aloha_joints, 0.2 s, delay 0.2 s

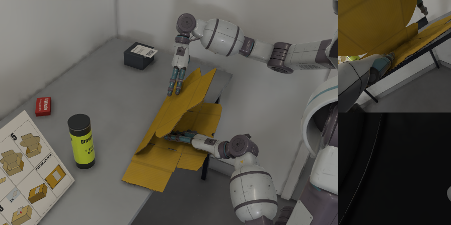R joints 65 38 -30 83 89 -98 -76, 707 -260 879, -1 5 -100, -22 97 5, 119, tips -2 -32 139, 37 178 119, 6 190 126. L joints 24 23 -51 124 -34 -72 60, 513 -6 743, 37 -1 -93, -93 -2 -37, 34, tips 67 -129 91, 38 -177 120, 6 -190 126. Torso joints 471. Base. Camera 172 929 1810, 33 -68 -65, -88 -47 4
[0.411, 0.406, -0.888, 2.171, -0.599, -1.264, 1.043, 0.28, 0.067, -0.129, 0.091, 0.038, -0.177, 0.120, 0.006, -0.190, 0.126, 1.129, 0.666, -0.520, 1.451, 1.554, -1.703, -1.320, 1.00, -0.002, -0.032, 0.139, 0.037, 0.178, 0.119, 0.006, 0.190, 0.126, 0.471, 0.000, 0.000, 0.000]

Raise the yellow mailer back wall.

[0.427, 0.395, -0.866, 2.158, -0.501, -1.306, 1.012, 0.15, 0.067, -0.129, 0.091, 0.038, -0.175, 0.122, 0.003, -0.173, 0.143, 1.106, 0.680, -0.512, 1.484, 1.540, -1.679, -1.277, 1.00, -0.002, -0.035, 0.138, 0.038, 0.177, 0.120, 0.007, 0.189, 0.126, 0.471, 0.000, 0.000, 0.000]
